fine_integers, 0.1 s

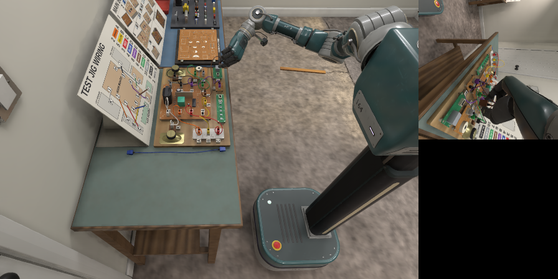R 405 -478 877, 77 -2 -64, 2 100 -1, 3, tips 14 34 124, 16 59 125, 7 45 63, -10 43 56, -22 42 51. Base. Camera 485 376 1550, -3 -57 -82, -100 2 1
40539,-47814,87741,123,22683,-190,339,1415,3368,12415,1563,5914,12538,655,4500,6314,-969,4251,5584,-2188,4166,5050,0,0,0

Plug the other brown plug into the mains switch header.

40853,-48668,85969,136,22680,-240,0,1584,4856,11922,1803,4434,11971,650,4504,6309,-978,4268,5570,-2154,4169,5041,-5,1,1
